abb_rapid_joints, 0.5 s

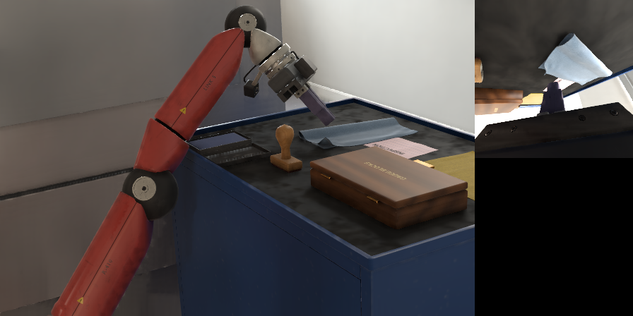R joints 27 35 -56 15 14 102 31, 432 -421 1015, 0 -65 -76, 100 0 0, 0. Torso joints 187. Camera -946 -713 1412, 90 31 -32, 30 -95 -7
MoveAbsJ [27.2,35.1,-56.3,15.0,14.5,102.2,30.7], vmax, fine, tool0;
g_MoveTo 0.0;
Set_torso [187.0];

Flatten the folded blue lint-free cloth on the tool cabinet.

MoveAbsJ [12.9,30.0,-60.6,37.2,7.6,89.0,31.3], vmax, fine, tool0;
